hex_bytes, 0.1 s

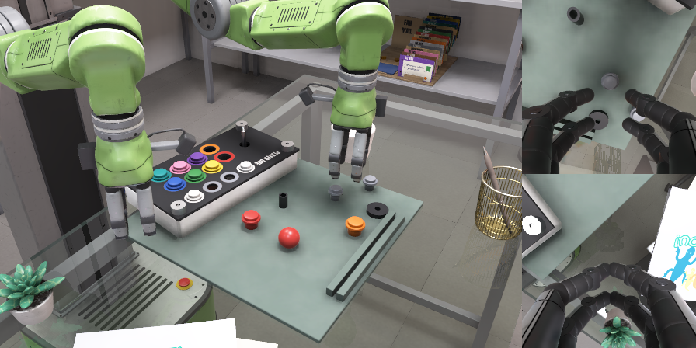R -184 437 541, -3 100 0, 24 1 -97, 0, tips 18 -4 147, 18 6 147, -18 6 146, -18 -5 146. L 141 467 732, -1 100 0, 30 0 95, 33, tips 18 25 147, 18 -24 147, -18 -24 146, -18 24 147. Base. Camera 551, -1 55 84, 100 2 0

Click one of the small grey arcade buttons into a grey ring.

800800800800800800FFF80080080080080080080080080080080080080080082A800800800BCE800800800800800800800800800800800800800800800
